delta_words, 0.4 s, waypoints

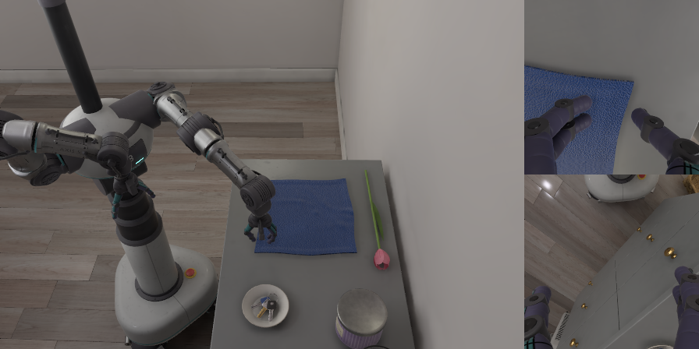R -338 829 716, 0 100 0, 74 0 67, 83, tips 0 -50 96, 8 49 97, -8 49 97. L -41 963 705, 1 100 -2, -100 1 1, 28, tips 0 20 96, 8 -19 97, -8 -19 97. Camera 1009, -3 72 69, 100 4 0

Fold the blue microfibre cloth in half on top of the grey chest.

L right 3 down 32 tipaway 3 ccw 2 open 1t500500500i500500500m500499500
